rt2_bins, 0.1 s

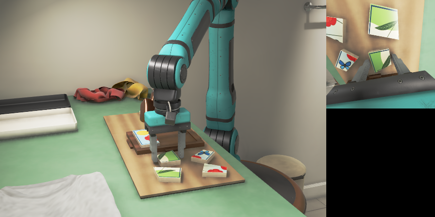R 227 548 28, 0 0 -100, 92 40 -1, 63. Camera 146 1482 459, 9 -95 -31, -100 -10 -1

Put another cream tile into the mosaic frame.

0 128 128 128 128 128 128 116
